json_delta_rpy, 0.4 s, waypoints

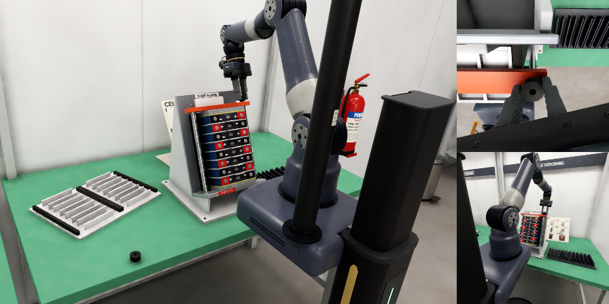R 508 -109 354, -41 1 -91, 25 -96 -12, 29. Base. Camera -502 746 704, 71 -58 -40, -60 -80 8

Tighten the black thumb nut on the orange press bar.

{"arm": {"position": {"x": 0.1, "y": 0.4, "z": -0.6}, "rotation": {"roll": -19.0, "pitch": -7.3, "yaw": -45.7}, "grip": 0.21}, "base": {"forward": 0.1, "left": -0.1, "turn_left": 0.0}}
